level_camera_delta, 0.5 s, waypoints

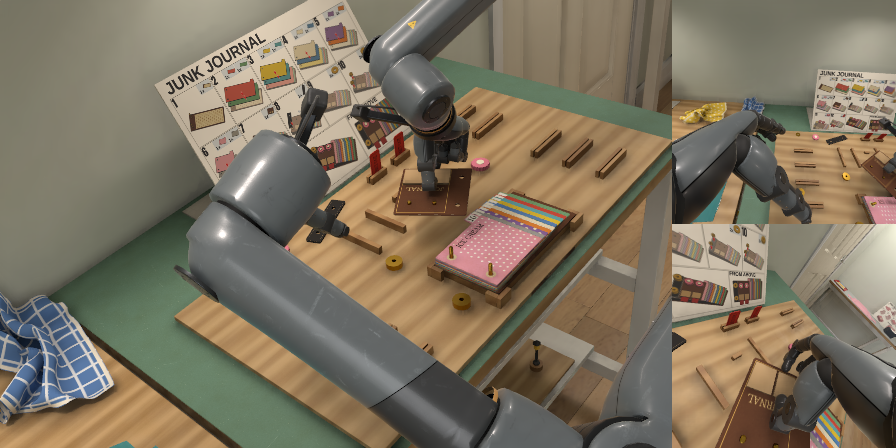R 59 687 980, -4 100 -5, 40 6 91, 20, tips 16 21 108, 26 70 110, 6 45 64, -14 43 57. L -122 494 650, 34 79 51, 90 -12 -41, 96, tips 17 13 122, 29 -106 123, 6 -107 125, -18 -107 121. Base. Camera 1581, -9 61 79, 99 14 0

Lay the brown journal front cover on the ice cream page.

R514501472497541501485t502505498i500496499m500499505r500498505 L499500500 B500500500
